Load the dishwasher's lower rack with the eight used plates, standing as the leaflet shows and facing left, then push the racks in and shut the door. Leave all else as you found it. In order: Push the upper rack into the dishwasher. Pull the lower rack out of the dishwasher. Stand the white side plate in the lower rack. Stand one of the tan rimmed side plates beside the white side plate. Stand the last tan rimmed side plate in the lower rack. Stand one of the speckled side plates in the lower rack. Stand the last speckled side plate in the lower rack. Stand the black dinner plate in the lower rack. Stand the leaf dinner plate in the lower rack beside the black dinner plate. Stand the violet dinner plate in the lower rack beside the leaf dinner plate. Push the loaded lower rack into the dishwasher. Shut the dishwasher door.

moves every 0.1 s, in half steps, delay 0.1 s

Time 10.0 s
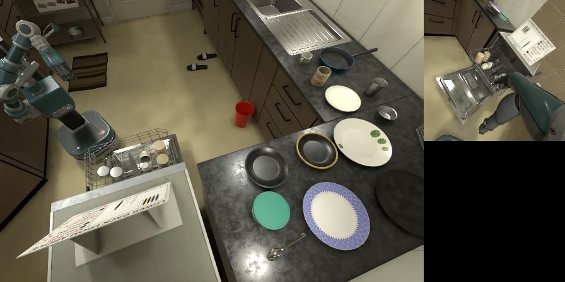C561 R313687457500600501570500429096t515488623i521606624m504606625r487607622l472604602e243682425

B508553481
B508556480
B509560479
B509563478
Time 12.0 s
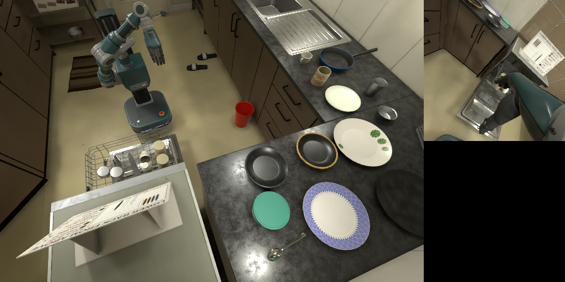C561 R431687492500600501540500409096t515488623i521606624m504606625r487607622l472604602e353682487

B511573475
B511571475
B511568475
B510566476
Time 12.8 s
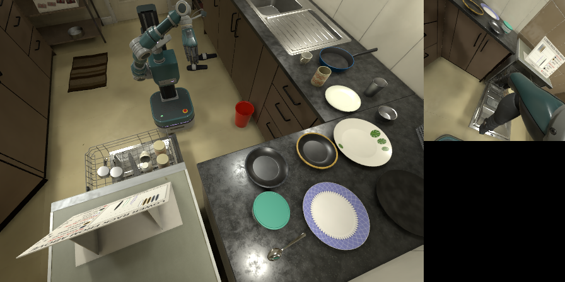C561 R480687494500600500527500404096t515488623i521606624m504606625r487607622l472604602e402682500

B508552481
B507549482
B507546484
B506542485
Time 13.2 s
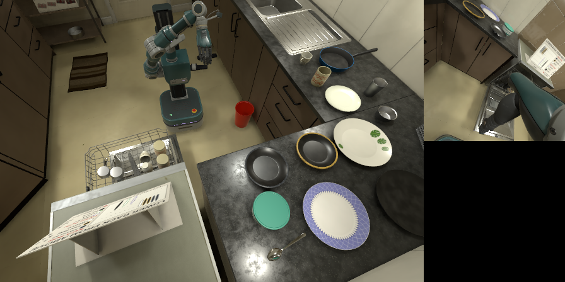C561 R498687493500600500522500402096t515488623i521606624m504606625r487607622l472604602e421682503

B505538487
B505534488
B504531489
B504527490
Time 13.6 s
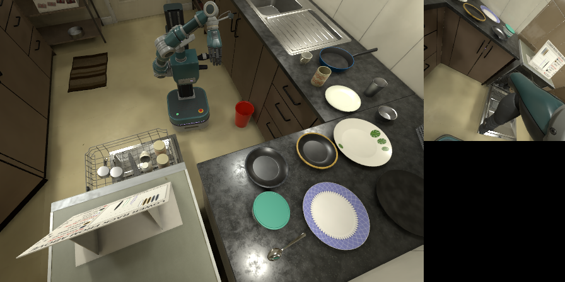C561 R511687492500600500518500402096t515488623i521606624m504606625r487607622l472604602e435682505

B503522492
B502517494
B501513496
B501509497
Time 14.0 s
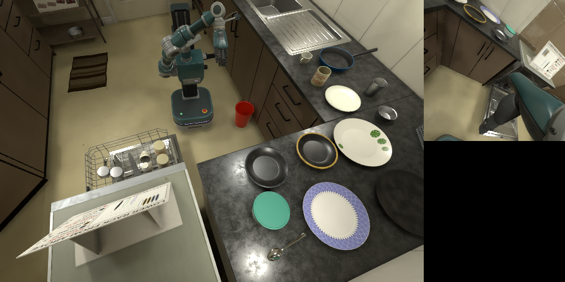C561 R519687491500600500516500401096t515488623i521606624m504606625r487607622l472604602e444682505

B501505498
B505504500
B514509504
B528518508
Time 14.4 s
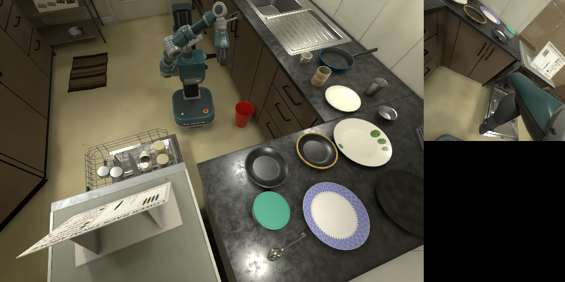C561 R521687490501600500516500401096t515488623i521606624m504606625r487607622l472604602e446682505

B540526510
B546530512
B546531512
B540527511
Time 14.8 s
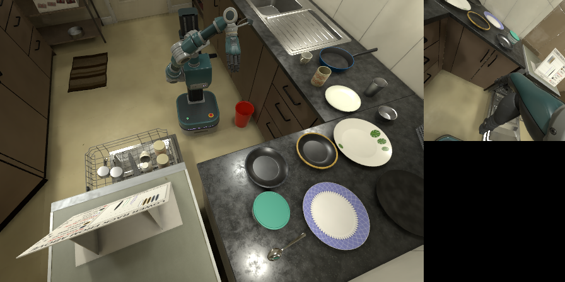C561 R537687477501600500519500402096t515488623i521606624m504606625r487607622l472604602e460682492

B530520508
B517511504
hold
hold
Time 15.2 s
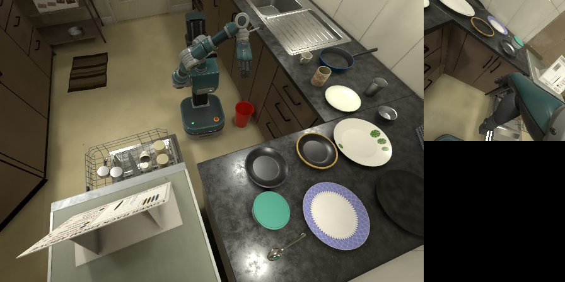C561 R548687468500600501521501402096t515488623i521606624m504606625r487607622l472604602e473682480

hold
hold
hold
hold
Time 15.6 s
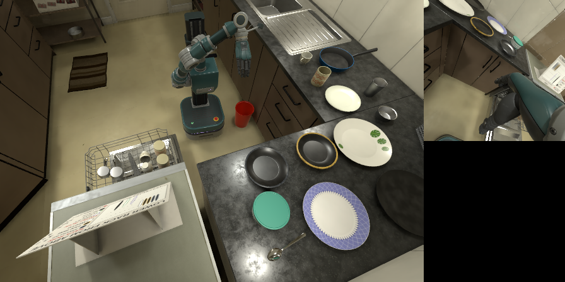C561 R547687469501600500521500402096t515488623i521606624m504606625r487607622l472604602e472682480

hold
hold
R500496502
R500484502e500486500
R498470502e500468498
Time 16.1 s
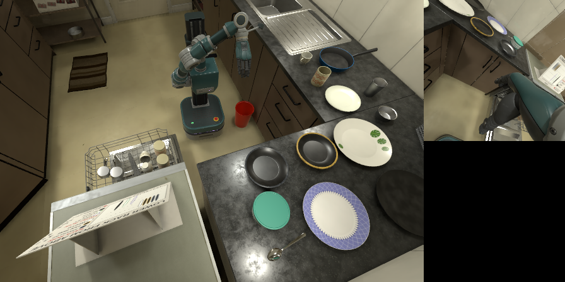C561 R547687469500600501521500402096t515488623i521606624m504606625r487607622l472604602e472682480

R498456502e500458500
R500446502e505456507
R500446502e505456507
R500454502e500456502
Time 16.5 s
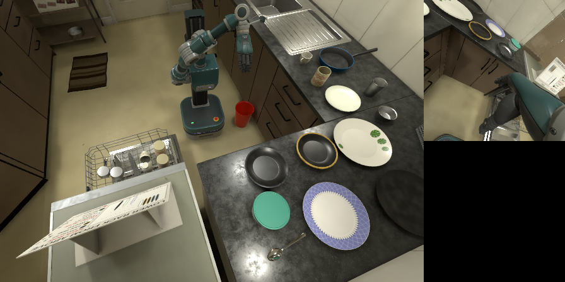C561 R547677469501600500521500402096t515488623i521606624m504606625r487607622l472604602e473675481

R500458500e500458498
R500460502e499458496
R498458502e500458498
R498458502e498458498
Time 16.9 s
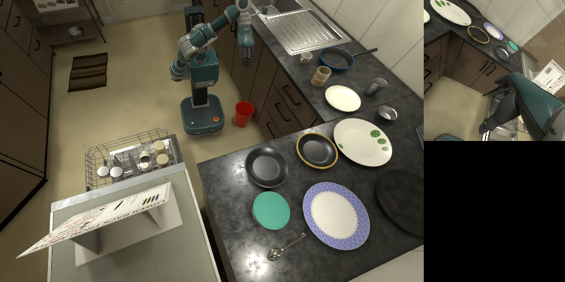C561 R547668469500600500521500402096t515488623i521606624m504606625r487607622l472604602e473665481

R498460502e497458496
R500470502e494460489
Re494476491
hold
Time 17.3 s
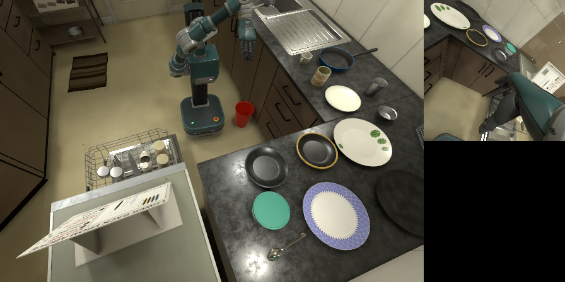C561 R547660469501600500521500402096t515488623i521606624m504606625r487607622l472604602e473656480

hold
hold
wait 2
R500498500502500498500
R499498496505500493500
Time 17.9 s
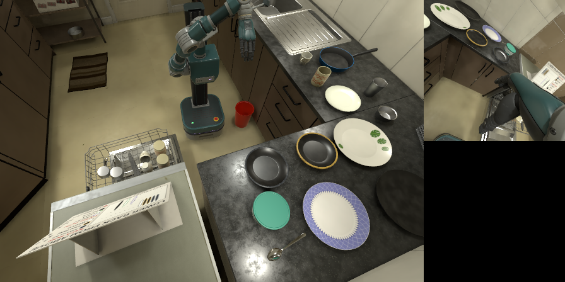C561 R547661469501600500521500402096t515488623i521606624m504606625r487607622l472604602e472656480

R498500490510500488500
R499500484513500483500e475504474
R498500480518500476500e466504470
R496500478523502471500e456510461
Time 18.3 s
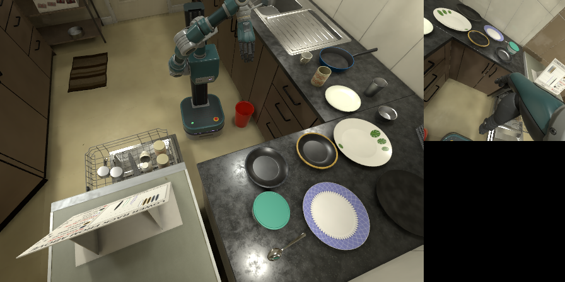C561 R547661467508599507521505402096t515488623i521606624m504606625r487607622l472604602e469656476

R493500475531504468500e450516450
R491498471536506463500e443520446
R486496468541508460500e434528441
R482494467549510456500e426536441
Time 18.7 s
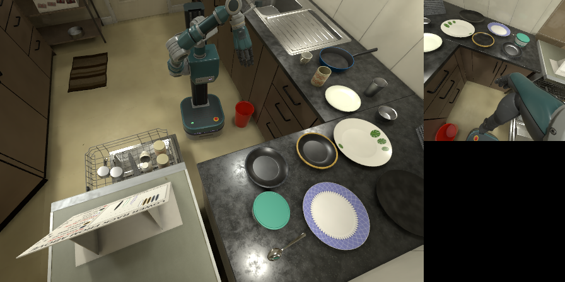C561 R547660462531591527521521405096t515488623i521606624m504606625r487607622l472604602e459659467

R477492464556514453500e419544440
R468490461562518452500e412552441
R461488456570520452500e406562444
R452486450577522453500e403570449
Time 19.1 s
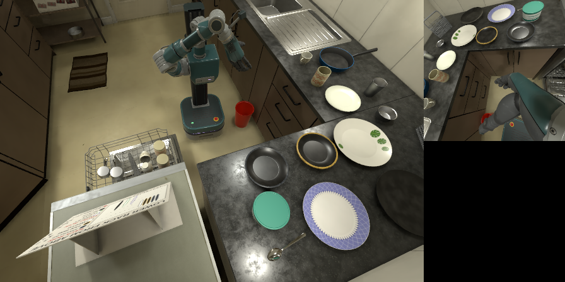C561 R543657455561559553524550417096t515488623i521606624m504606625r487607622l472604602e442668454

R442488442583526454500e398578458
R431488436589528455500e394586469
R422494429595528456500e392592480
R412500421600528457500e393594494
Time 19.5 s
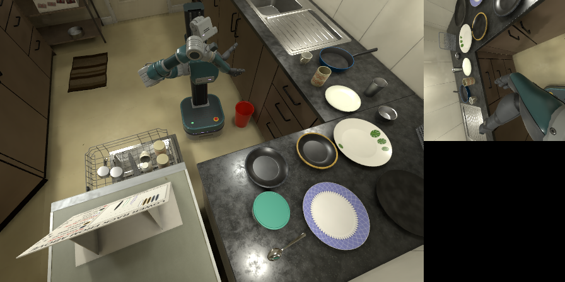C561 R532652442582499557534581452096t515488623i521606624m504606625r487607622l472604602e421684445

R404510414604528460500e394594508
R397522407607526462500e399594523
R391536407609526461500e401590537
R385554406609526461500
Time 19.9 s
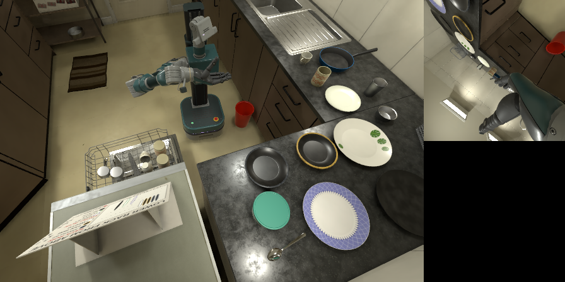C561 R512652422581444515556583508096t515488623i521606624m504606625r487607622l472604602e399703446

R381566410609526461500
R383582416607526462500
R385594428603528462500
R387606440599528461500
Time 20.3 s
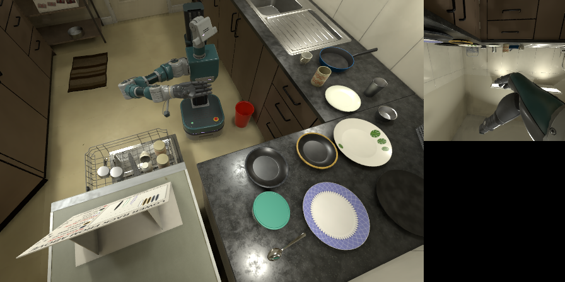C561 R486666399560438449580538547096t515488623i521606624m504606625r487607622l472604602e379719459

R390614454595528462500
R394618467591528463500
R401616482583528464500
R407614495575530466500
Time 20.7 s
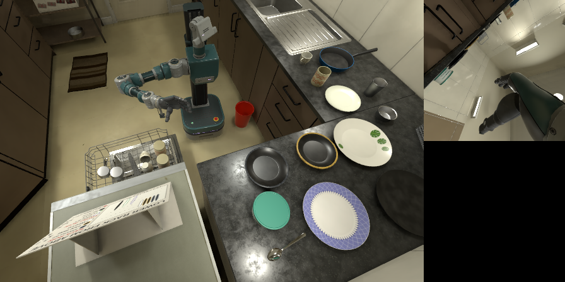C561 R461691387532478408592482536096t515488623i521606624m504606625r487607622l472604602e367726477

R416610508569530469500
R426602516562528472500
R437590522554528474500
R446580524547526477500
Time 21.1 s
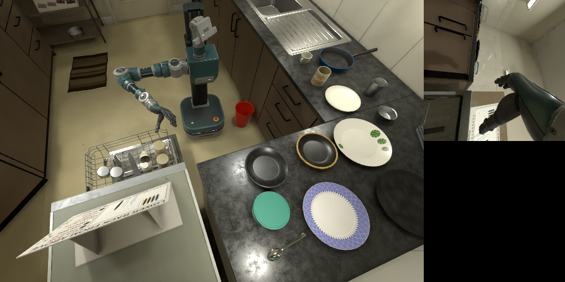C561 R441717387512523403587451499096t515488623i521606624m504606625r487607622l472604602e361727494

R454566527539522482500
R464556525532518486500
R473542521524514489500
R483528517517510493500
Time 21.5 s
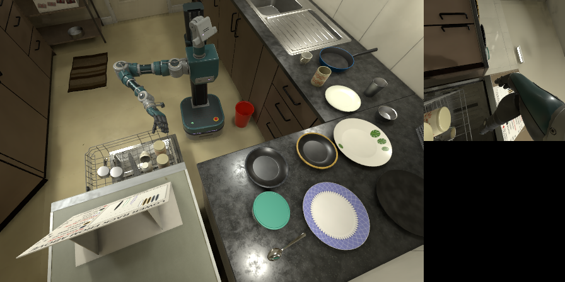C561 R430733392502550413577444469096t515488623i521606624m504606625r487607622l472604602e359725505

R492514510509506496500
R499504504
hold
hold
